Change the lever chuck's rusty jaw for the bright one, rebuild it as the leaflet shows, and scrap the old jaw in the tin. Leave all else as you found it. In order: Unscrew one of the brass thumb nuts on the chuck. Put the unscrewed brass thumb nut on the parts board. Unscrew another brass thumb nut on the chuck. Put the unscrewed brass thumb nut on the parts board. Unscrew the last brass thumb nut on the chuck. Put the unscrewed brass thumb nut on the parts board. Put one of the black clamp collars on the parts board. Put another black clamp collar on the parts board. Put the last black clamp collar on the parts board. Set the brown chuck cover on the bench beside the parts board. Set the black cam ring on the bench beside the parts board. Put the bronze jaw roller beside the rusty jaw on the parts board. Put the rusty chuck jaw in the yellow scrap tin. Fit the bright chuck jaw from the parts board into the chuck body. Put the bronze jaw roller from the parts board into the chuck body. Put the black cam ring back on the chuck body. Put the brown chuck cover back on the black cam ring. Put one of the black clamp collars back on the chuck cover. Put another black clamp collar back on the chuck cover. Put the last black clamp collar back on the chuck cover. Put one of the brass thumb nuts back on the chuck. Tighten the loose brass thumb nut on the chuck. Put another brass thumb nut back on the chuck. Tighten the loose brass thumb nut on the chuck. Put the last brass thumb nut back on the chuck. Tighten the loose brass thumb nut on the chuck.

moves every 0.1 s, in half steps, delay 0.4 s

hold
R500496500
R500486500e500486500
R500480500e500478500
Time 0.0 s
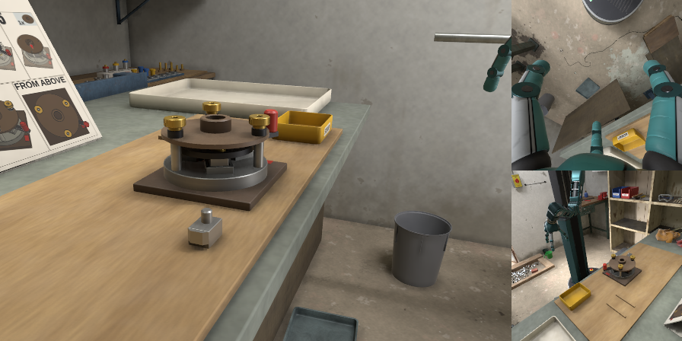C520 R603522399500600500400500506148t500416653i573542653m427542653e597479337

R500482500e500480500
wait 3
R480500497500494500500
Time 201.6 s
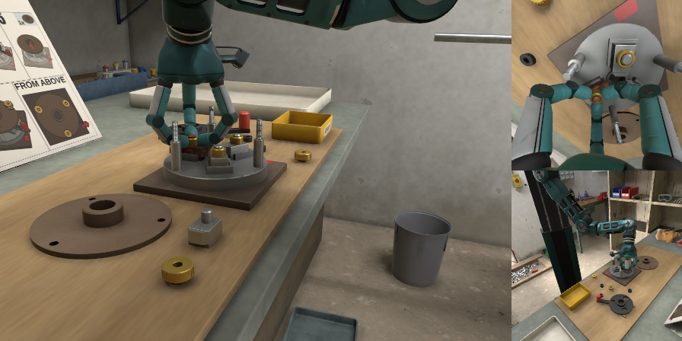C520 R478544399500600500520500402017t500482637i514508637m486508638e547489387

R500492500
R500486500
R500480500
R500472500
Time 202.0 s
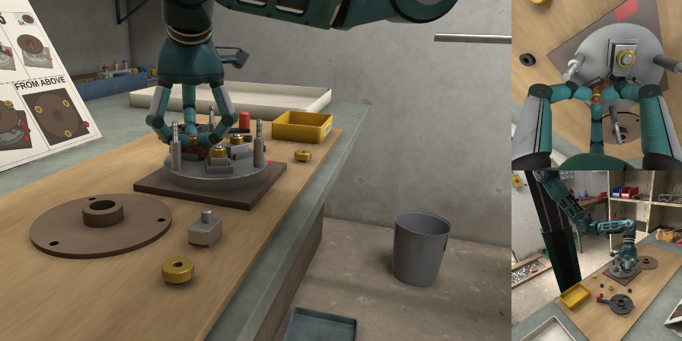C520 R478544399500600500520500402015t500483636i513508636m487508636e547489387

R500462500
R500456500
R500450500
R506454505
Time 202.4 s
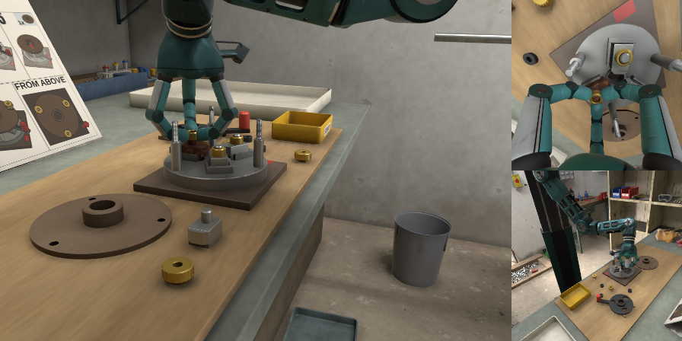C520 R478540399500600500520500402015t500483636i514508636m487508636e547489387

R518464516500496500500
R536478532500492500500
R552486547500486500500
R567492561500482500500
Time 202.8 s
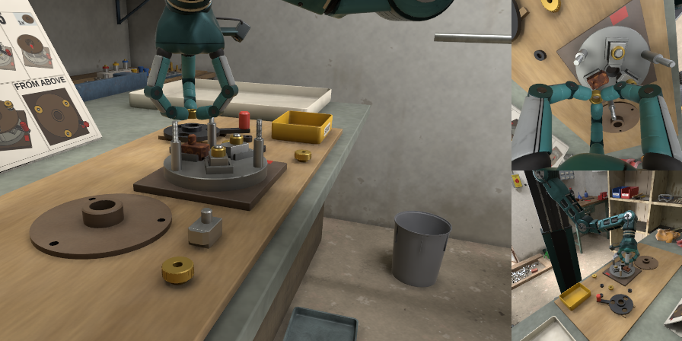C520 R478532399500600500520500402015t500483636i514508636m487508636e546488387

R577494571500478500500
R582500574501476498500
R583508573501476498500
R579522568501478498500t500505498i494496496m506495496
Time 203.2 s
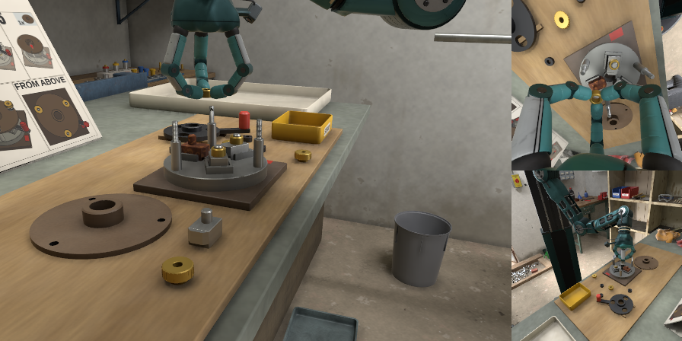C520 R486527406500600500527500404015t500483636i514508636m487508636e555493391

R573540563500480500500t500505497i493495495m507495495
R560558553500484500500i493495495m507495495
R547574541500488500500t500505497i493495495m507495495
R532580527500492500500i493495495m507495495
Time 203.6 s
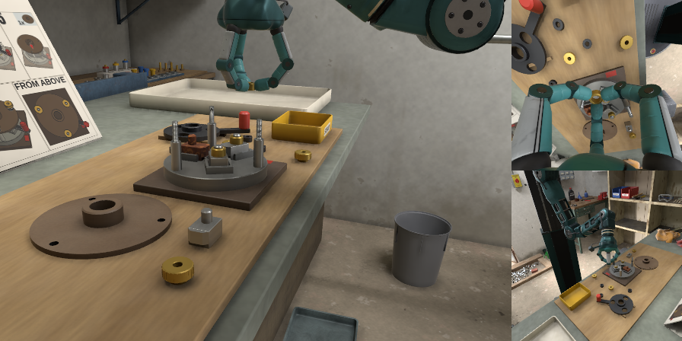C520 R502528421500600500542500409015t500483636i513508636m487508636e571499396

R518578513i493495495m507495495
R508568506502498501500
R503556502
R502542501i493494495m507495495
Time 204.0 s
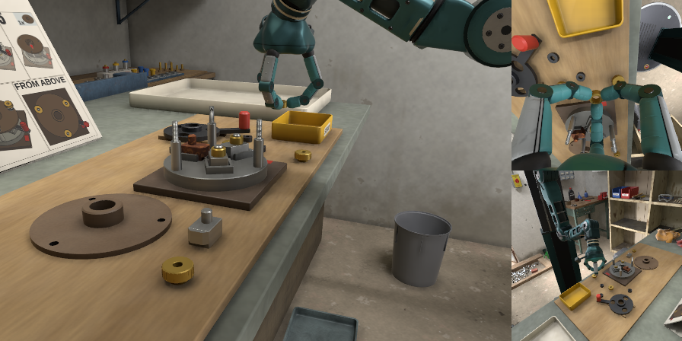C520 R514540431500600499552499415015t500483636i513508636m487507636e583502395

R502530501t500504498i494495496m506495497
R500518500t500503498i496496497m504496497
R500508500500500500500i496496497m504496497
Ri496496497m504496497
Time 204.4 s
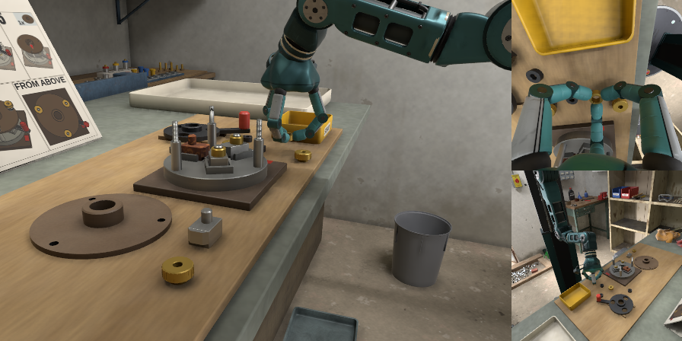C520 R516554433500600500553500415015t500483636i513508636m487507636e587502394

Ri496496497m504496497
Ri496496497m504496497
Rt500502499i498498498m502498498
Rt500501500i499500500m501500500
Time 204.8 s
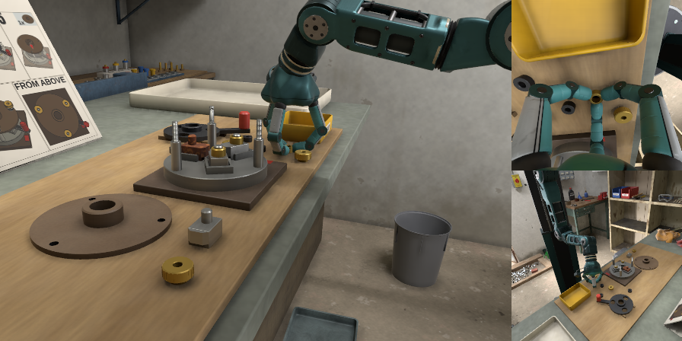C520 R516557433500600500553500415015t500483636i513508636m487507636e587503394

Rt500499500i501500500m499500500
Rt500498500i501501500m499501500
Rt500497500i502501500m498501500
Rt500497500i502501500m498501500
Rt500495500i505503500m494503500
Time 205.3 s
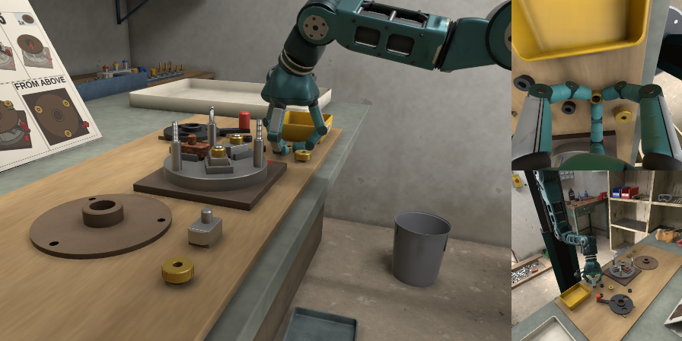C520 R516557433500600500553500415018t500481636i515509636m486508637e587503394

Rt500497500
hold
hold
R500498500
R498498499
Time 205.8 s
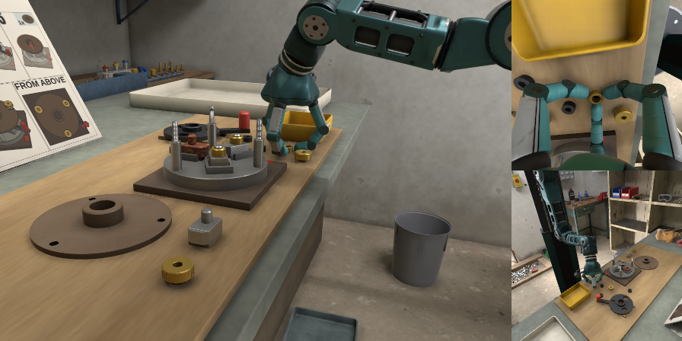C520 R516557433500600500553500415028t500476636i519511636m481511636e587503394

R498494499
R500488500
R500480500
R500474500
R499464502
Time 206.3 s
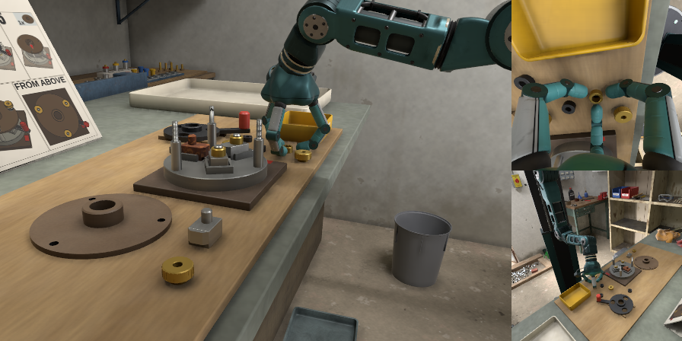C520 R516557433500600500553500415030t500476636i520512636m480512637e587503394

R497458500
R495448496
R490436490500502500500
R479428482500506500500
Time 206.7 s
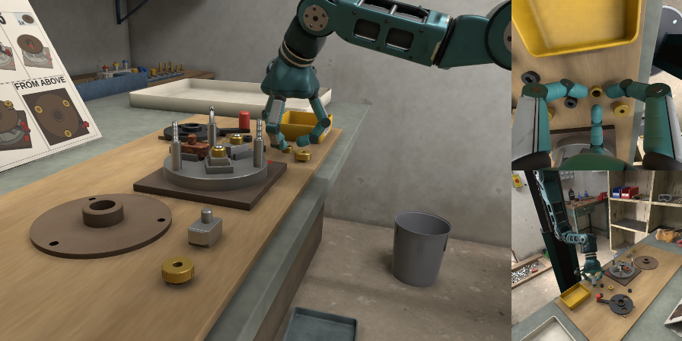C520 R516552433500600500553500415030t500476636i520512636m480512637e586502394

R463428469500510500500
R449440459500512497500
R438454446500514497500
R431470438498518499500
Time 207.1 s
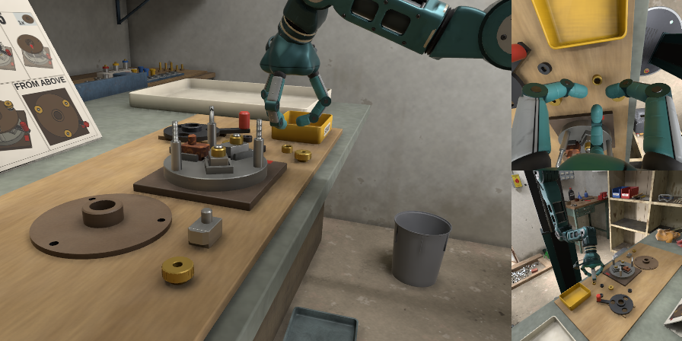C520 R513539431499600500552501414030t500476636i520512636m480512637e582502395

R426482432500520500500
R426492432500518500500
R428500436500518500500
R434506445499516502500
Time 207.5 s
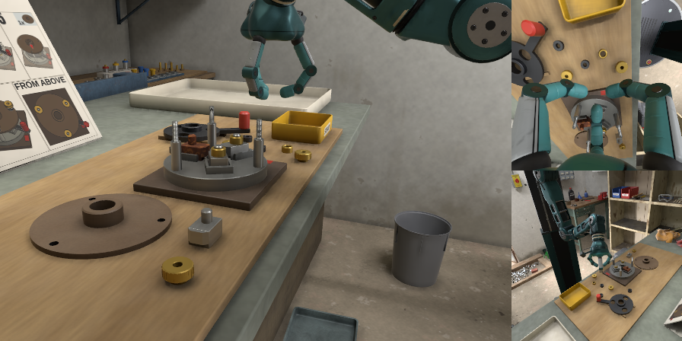C520 R502529420500600500543500410030t500476636i520512636m480512637e568499395

R441506453499514502500
R452506461500512500500
R463508467500510500500
R474510475499506502500
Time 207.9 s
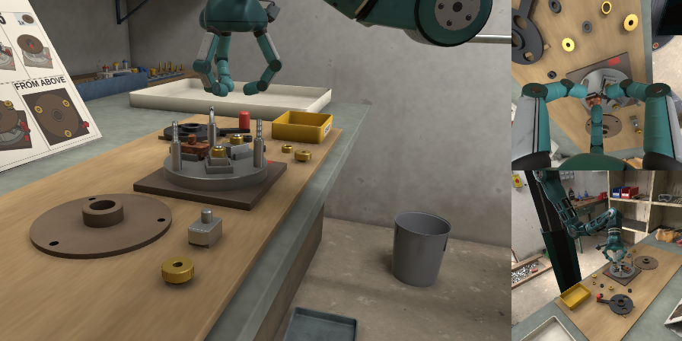C520 R487528407500600501531500405030t500476636i520512636m480512637e554493391

R484510485499504502500
R490510493
R495506496
hold
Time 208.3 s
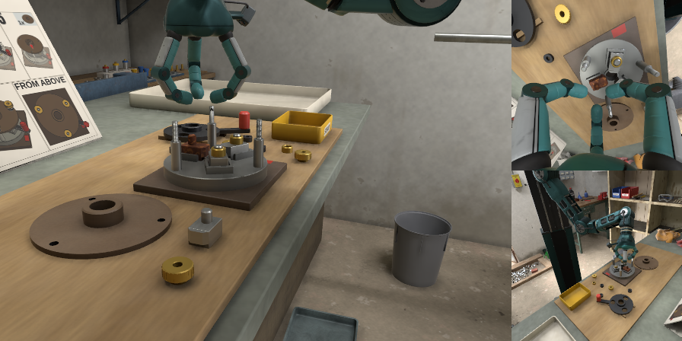C520 R479530401500600501524500403030t500476636i520512636m480512637e547488388

hold
hold
hold
hold
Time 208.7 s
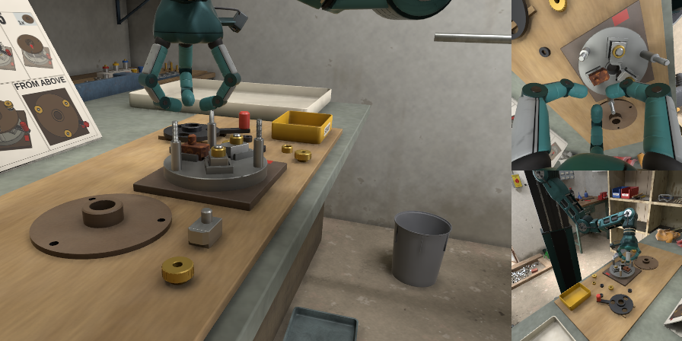C520 R477531399500600500523500403030t500476636i520512636m480512637e546488387

R504510501
R506522502
R504536501
R500542500
R503544500
R503538500
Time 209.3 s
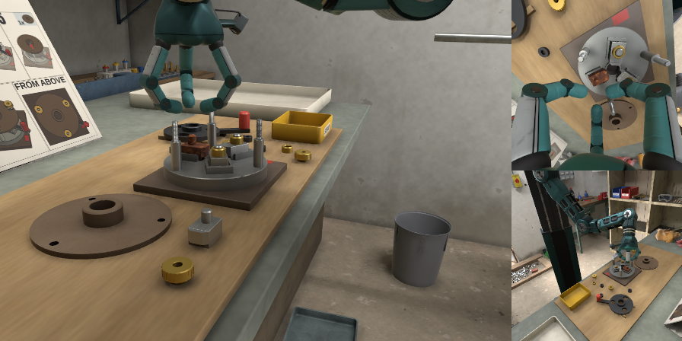C520 R478534399500600500523500403030t500476636i520512636m480512637e547488387

R500528500
R500520500
R500510500
hold
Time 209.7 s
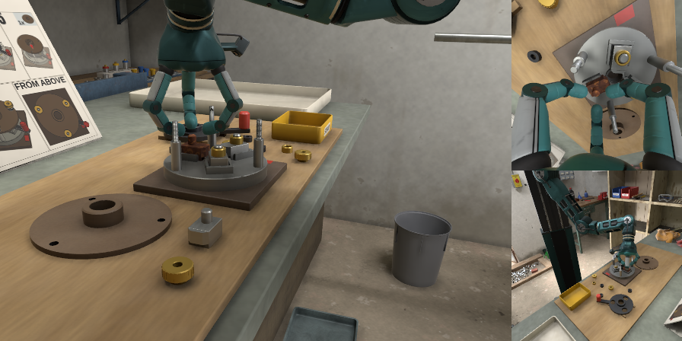C520 R478542399500600500523500403030t500476636i520512636m480512637e548489388

hold
Rt500503500i498499500m503499500
Rt500506500i496498500m504497500
hold
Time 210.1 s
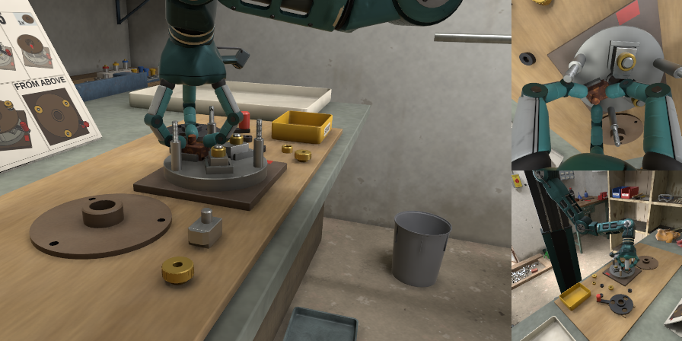C520 R478544399500600500523500403030t500476636i520512636m480512637e548489388

Rt500504500i496498500m504497500
Rt500503500i496498500m504497500
Rt500503500i496498500m504497500
Rt500504500i496498500m505497500
Rt500504500i496498500m505497500
Rt500504500i496498500m500500499
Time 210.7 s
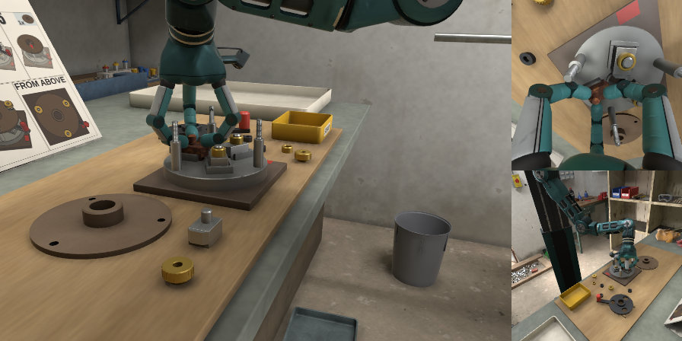C520 R478544399500600500523500403019t500482636i516509636m485509637e548490388

Rt500499500i496498500
Ri496497500
Rt500502498i498499498m504498498
Rt500506497i496498496m508496496
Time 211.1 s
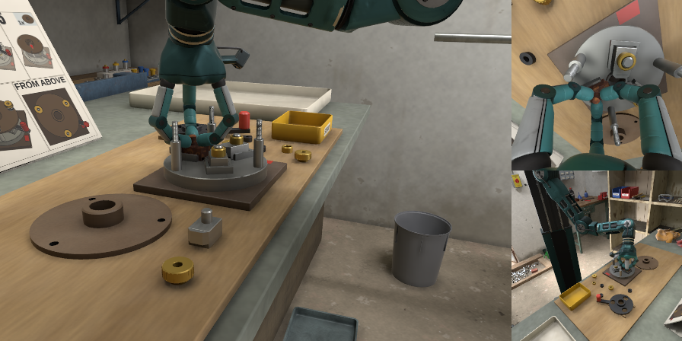C520 R478544399500600500523500403010t500486637i511507636m489507637e548489388

Ri496497495m508495496
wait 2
R500496500
R500490500
R499486502
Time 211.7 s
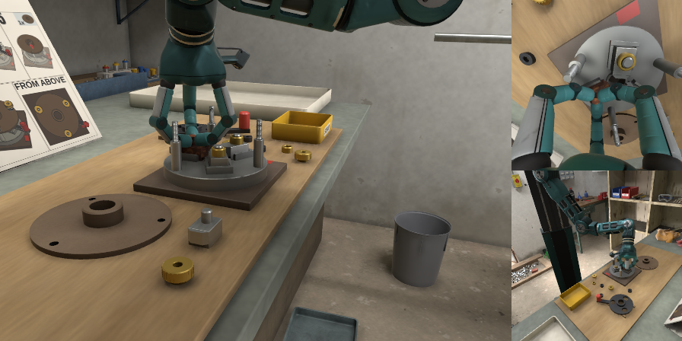C520 R478544399500600500523500403007t500487636i509505636m489506636e548490388

R499482502
R500478500t500505497m508496495
R501470498i495497496m508496494
R500462497t500506496i494497496m509495494
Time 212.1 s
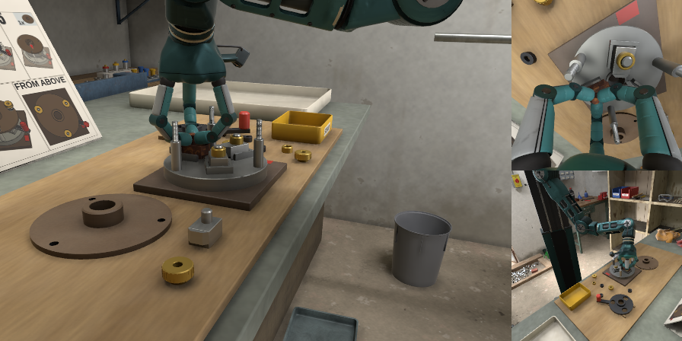C520 R478543399500600500523500403007t500487636i509505635m489506637e548489388

R498458499i494496495m510495493
R500458500m510495493
R500460503t500506496m510495493
R504460508i494496496m510495493
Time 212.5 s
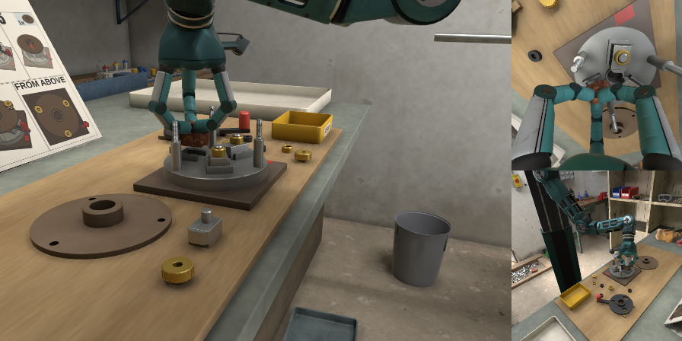C520 R478537399500600500523500403007t500487636i509505635m489506636e548489387

R511460518
R525462539
R539468557
R553480575
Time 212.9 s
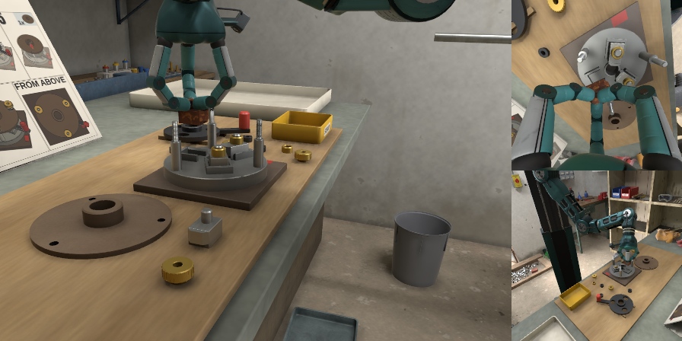C520 R478529400500600500523500403007t500487636i509505635m489506636e546488388

R560492586
R562500590m510496493
R560502586m510496493
R562502587501502498500m510496493
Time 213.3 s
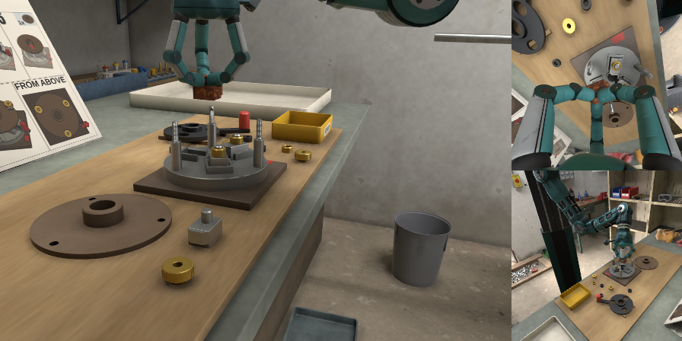C520 R487523412500600500523500403007t500487636i509505636m489506636e550491392

R562500590m511496492
R561502591m511496492
R561506589m511496492
R560510586m511496492
